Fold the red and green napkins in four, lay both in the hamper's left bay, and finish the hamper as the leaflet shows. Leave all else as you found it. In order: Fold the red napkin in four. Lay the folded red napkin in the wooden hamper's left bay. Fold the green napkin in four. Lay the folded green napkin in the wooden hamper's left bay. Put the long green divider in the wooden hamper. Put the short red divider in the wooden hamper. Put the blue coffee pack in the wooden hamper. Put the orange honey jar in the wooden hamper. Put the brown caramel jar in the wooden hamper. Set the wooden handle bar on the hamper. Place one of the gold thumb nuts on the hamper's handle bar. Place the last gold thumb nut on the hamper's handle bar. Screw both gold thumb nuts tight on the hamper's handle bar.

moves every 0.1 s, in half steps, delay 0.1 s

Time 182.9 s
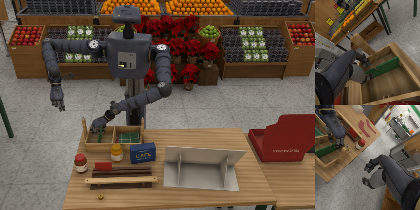C534 R352743604500600500529500404022t515528624i523565626m506566625r490540566l478539560e312679699 L409777589493600500599507513026t515474625i524433626m506433626r490460566l479460559e510700596

hold
hold
R517506483500502500500t500495500i500505500m500504500 L514490500500496500500
R535514464500504500500 L533480498500492500500
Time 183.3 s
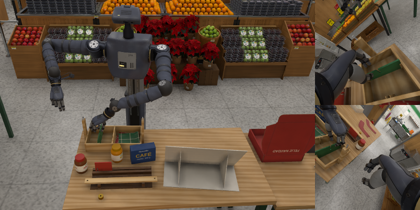C534 R352743604500600500529500404022t515528624i523565626m506566625r490540566l478539560e312679699 L409773589493600500599507513026t515474625i524433626m506433626r490460566l478461560e510698595

R556524443500504500500m500504500 L562470494500482500500
R572528427500506500500e508554398 L588464494501474499500
R579528420500508500500e518556388 L596462494501470499500
R579524420499508501500 L596462494500468497500
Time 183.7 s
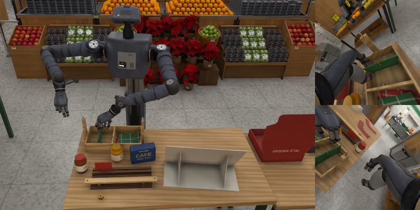C534 R365748591500600500526500403032t515524624i523570626m506570625r490540566l478539560e314691677 L423766588493600500596507528026t515474625i524433626m506433626r490460566l478461560e529696598

R579528423499506501500 L596462494501468496500
R576530423499506501500 L598460492501470496500e589472535
R574532422500508500500 L598460492501470499500
R576532420500508500500 L596460494501470499500
